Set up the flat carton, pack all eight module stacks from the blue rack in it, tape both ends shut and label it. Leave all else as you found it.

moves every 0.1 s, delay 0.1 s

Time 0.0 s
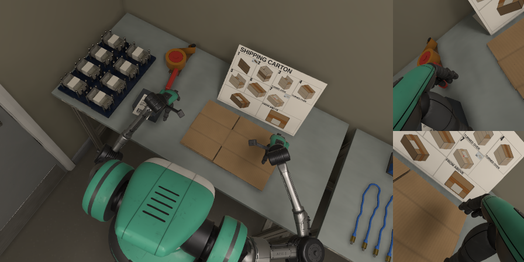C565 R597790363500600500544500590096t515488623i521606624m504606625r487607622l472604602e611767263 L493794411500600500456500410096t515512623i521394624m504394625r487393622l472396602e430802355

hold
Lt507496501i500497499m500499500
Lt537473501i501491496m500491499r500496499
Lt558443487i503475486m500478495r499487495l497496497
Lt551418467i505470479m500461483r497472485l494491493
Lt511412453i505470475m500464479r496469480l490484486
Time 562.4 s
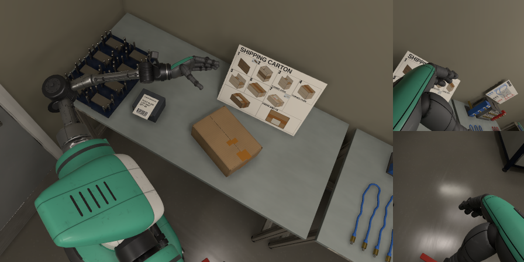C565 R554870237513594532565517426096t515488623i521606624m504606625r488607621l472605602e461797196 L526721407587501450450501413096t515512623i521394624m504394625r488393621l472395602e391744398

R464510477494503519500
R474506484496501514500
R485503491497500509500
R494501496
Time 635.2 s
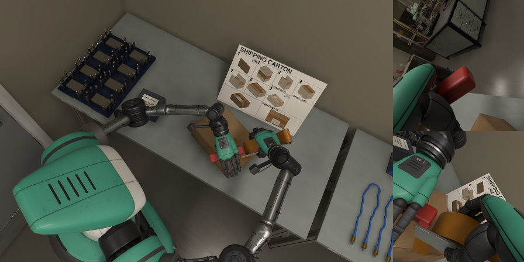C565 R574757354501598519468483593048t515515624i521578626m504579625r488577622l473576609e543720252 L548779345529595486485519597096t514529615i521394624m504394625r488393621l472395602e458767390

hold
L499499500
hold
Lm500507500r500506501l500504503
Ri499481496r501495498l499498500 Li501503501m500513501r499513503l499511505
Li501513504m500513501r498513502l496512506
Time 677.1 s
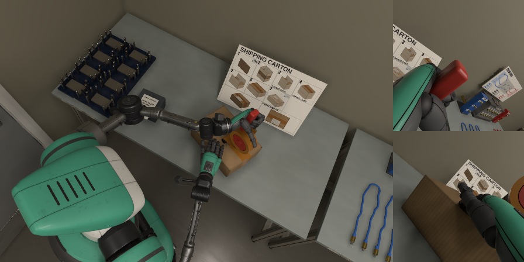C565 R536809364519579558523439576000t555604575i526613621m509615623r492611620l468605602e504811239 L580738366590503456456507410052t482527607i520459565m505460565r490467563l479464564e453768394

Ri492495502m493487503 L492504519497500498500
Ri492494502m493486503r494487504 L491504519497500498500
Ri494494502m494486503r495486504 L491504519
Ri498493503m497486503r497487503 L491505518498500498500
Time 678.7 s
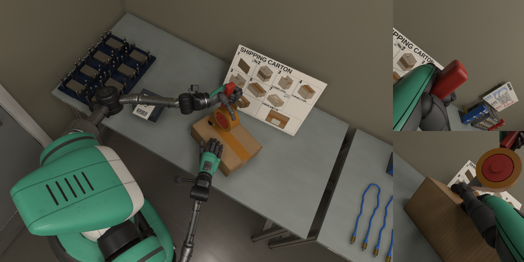C565 R534809364519579558522439576000t555604575i519613621m502615623r485611621l468605602e504811239 L561735392590494456456504410052t482526607i520459565m505460565r490467563l479464564e430769405

Ri502490504m501487503r501488503 L498504509
Ri506489505m506487503r505487503
Ri507489505m507487503r508488503
Ri507490504m507487503r508488503
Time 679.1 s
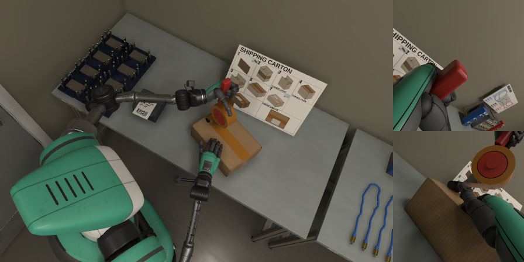C565 R535809364519579558521439576000t555604575i519612621m502615623r485610621l468605602e504811239 L559735395590493456456503410052t482527607i520459565m505460565r490467563l479464564e427769406

Ri506489504m506487503r506489503
Ri503490504m503487503r502489503 L500504503
Ri500492503m499487503r498489503 L499504505498500499500
Ri496494503m494487503r493489503 L498504508497500498500
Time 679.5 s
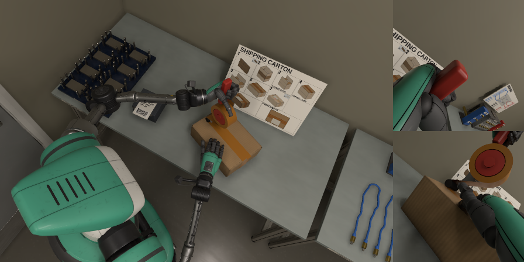C565 R536809364519579558523439576000t555604575i526611622m509614623r492610620l468605602e504811239 L559735395590493456456503410052t482526607i520459565m505460565r490467563l479464564e427769406

Ri493494502m493487503 L497504509
Ri492494502m493487503r494489503 L496504511497500499500
Ri494490503m494487503r495488503 L496504511t497496501i501498498m500499498
Ri497489504m497486503r497488504 L497504511498500498500t496496500m500498497l501499498e494511497
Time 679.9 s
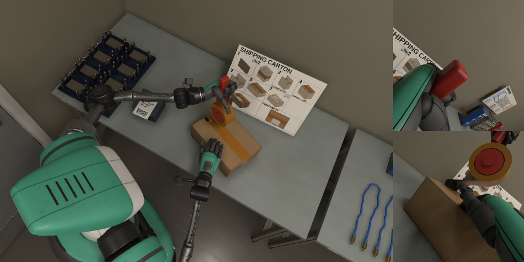C565 R534809364518579558522439576000t555604575i519613621m502615623r485610620l468605602e504811239 L557735398590490457456502410052t482526607i520459565m505460565r490467563l479464564e425769406

Ri502488505m501487503r501488503 L497504509498500498500t495495500i502498498
Ri506490504m505487503r505489503 L497504509497500499500t495495500
Ri507489505m507487503r508488503 L497504510497500498500t497496501i501498496m500498496
Ri506487505m507487503r508488503 L496504511496500497500t500497502i499499496
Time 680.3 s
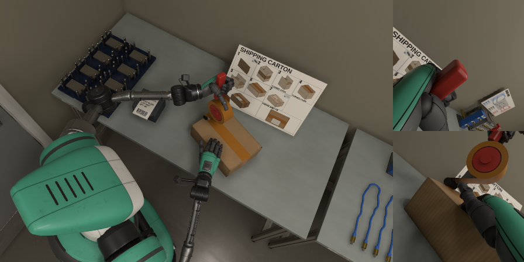C565 R535809364519579558521439576000t555604575i519612621m502615623r485610621l468605602e504811239 L554734401589488457457500410047t478522607i521459566m506460565r490467563l479464564e423771406

Ri506489504m506487503r506488503 L495504511496500497500
Ri503488505m503487503r502488503 L495504510496500497500
Ri499487505m499487503r498488503 L495505510496500497500e496513495
Ri495489504m494487503r493488504 L496505510496500497500
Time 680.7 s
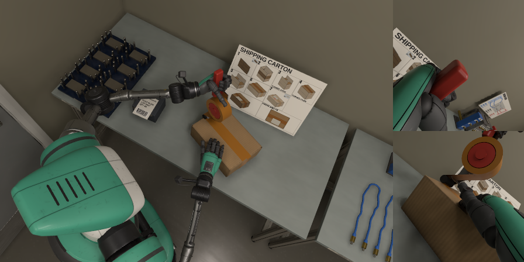C565 R536809364519579558523439576000t555604575i526612622m509615623r492610620l468605602e504811239 L552734405589483457456498410044t478519610i520459565m506460565r490467563l479464564e420773406

Ri493488504m493487503 L496505510496500497500
Ri492487504m493486503r494487503 L496505511496500498500
Rm495486503r495487503 L496505511496500498500
Ri498488504m498487503r498488503 L497505510496500498500
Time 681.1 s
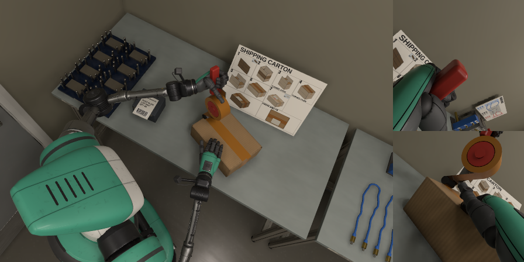C565 R534809364518579558522439576000t555604575i519612621m502615623r485610621l468605602e504811239 L549733408588478458456496410044t478519610i520459565m506460565r490467563l479464564e418775405

Ri503488504m502487503r501488503 L496501509496500497500t502506497i500498497m500499498
Ri507489504m505487503r505489503 L496499508496500497500t504508497m500498498r500499499l501499498
Ri507491504m507487503r508490503 L496501508497500497500t505507498m500498497e499512494
Ri507494503m507487503r508490503 L496501509497500497500t504505499i501499496r499499498
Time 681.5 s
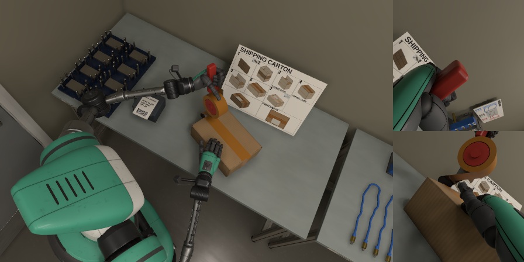C565 R534809364519579558521439576000t555604575i519612621m501614624r484609621l468605602e504811239 L546734412588475459456493410047t478522608i520459566m505461565r490467563l479464564e416777404

Ri506494503m505487503r506490503 L496501509496500498500t505502500i501499495m500498496
Ri502492503m502487503r501490503 L495499509496500498500t506501501i501500494l501499498
Ri498491504m497487503r497489503 L495501508495500497500
Ri494489504m493487503r493489503 L494501509495500497500
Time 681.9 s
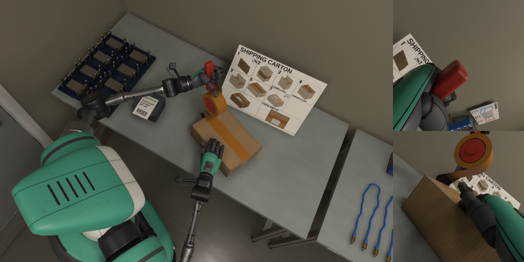C565 R536809364519579558523439576000t555604575i526612621m509615623r492610620l468605602e504811239 L544734415586469460455491411053t486528607i521459565m505460565r490467562l479463563e415780403

Ri492489504m493486503r493490503 L495502509496500497500t489495499i500498499m500499499
Ri492487504m493486503r494489503 L497502507497500498500t489495499i499497499m500498498
Rr495489503 L500501503498500499500t489495499m500498497
Ri499487504m499487503r499490502 Lt490494497m501498496
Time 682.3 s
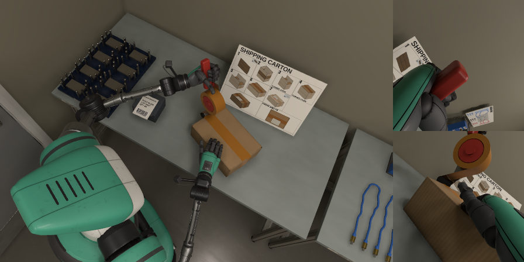C565 R534809364519579559522439576000t555604575i518612621m501614624r485610621l468605602e504811239 L541735419585464462455489411050t480525607i520459566m505460566r490467562l479463563e413782402

Ri503487505m503487503r503490502 Lt493496497i500499496l501498497
Ri507488505m507487503r506491502 Lt497501497i501500495m501499495
Ri507491504m507487503r508491503
Ri506488505m507487503r507491503
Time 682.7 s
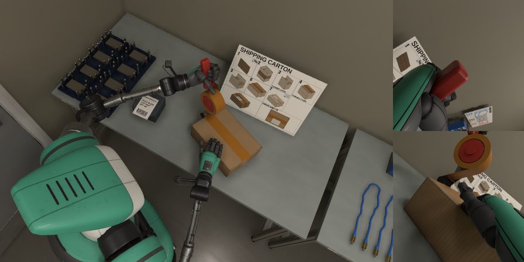C565 R535809364519579558521439576000t555604575i520612622m503614624r486609620l468605602e504811239 L541734419585463462455488411044t472518606i520459566m506460565r490467562l479463563e413782402

Ri504488504r505492503 L502500500
Ri501488504m501487503r501492503
Ri497487504m497487503r496491503 L502500501498500500500
Ri494491503m493486503r493491503
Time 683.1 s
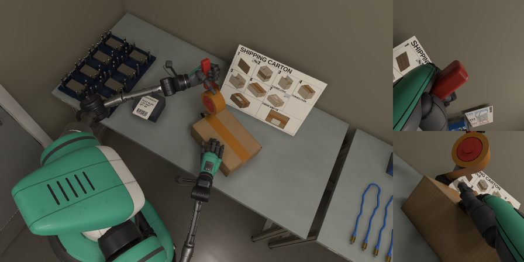C565 R536809364519579558523439576000t555604575i526612622m509614624r492610621l468605602e504811239 L541734419585464462455488411044t473519606i520459565m506461565r490467562l479463563e413782402

Ri492494502m493486503r493492502
Ri493495502m493486503r493492502
Rr495493502 L500502503498500499500
Ri500495502m499486503r498492502 L498502506497500498500
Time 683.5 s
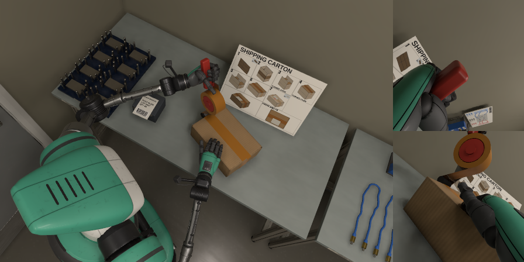C565 R534809364519579558522439576000t555604575i518613621m501615623r485611620l468605602e504812239 L541734419585463462455488412044t473519606i520459565m506461565r490467562l479463563e413782402

Ri504492504m503487503r503491502 L497503509496500498500
Ri507490505m507487503r506490502 L497502509496500498500
Ri507488505m507487503r508490503 L496502509496499498500
Ri506487505m507486503r507490503 L495502508496499497500
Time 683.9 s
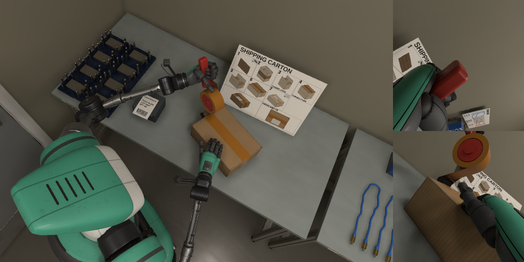C565 R535809364519579558521439576000t555604575i520613621m503615623r486610620l468605602e504811239 L539735422584459463454486412044t473519606i520459565m506461565r490467562l479463563e412783401

Ri504488505r505491503 L495502508496500497500
Ri501488505m501487503r500491503 L495502508496500497500
Ri497488504m496487503r495491504 L495501508495500497500
Ri494488504m493487503r493490503 L496502508495500498500
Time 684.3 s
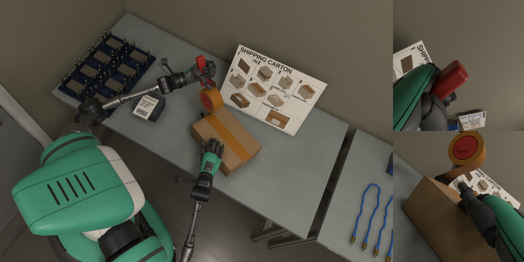C565 R536809364519579559523439576000t555604575i526612622m509614623r492610620l468605602e504811239 L537736425582454466454484413044t473519606i520459565m506461565r490467562l479463563e411786400

Ri492487504m493487503r493489503 L496502509496500498500
Ri493490503m493487503r494490503 L496502509496500497500
Ri496491503m496487503r496490502 L496503508496500497500
Ri501493503m500487503r499490502 L497504507496500498500
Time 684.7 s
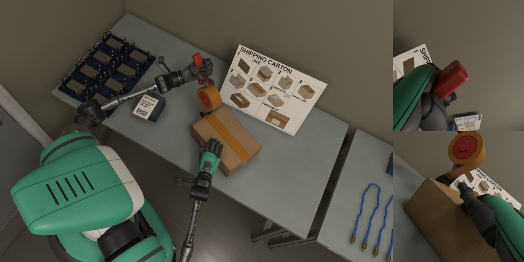C565 R534809364519579559522439576000t555604575i519612621m502614623r485610621l468605602e504811239 L534736428581450468454481413044t473519606i520459565m506461565r490467562l479463563e410787399

Ri506495503m504487503r503490502 L497503508496500498500
Ri507494503m507487503r506490503 L497504508495500498500
Ri507492504m507487503r508490503 L496504508496500497500
Ri506490504m507487503r507491503 L496504508496500497500
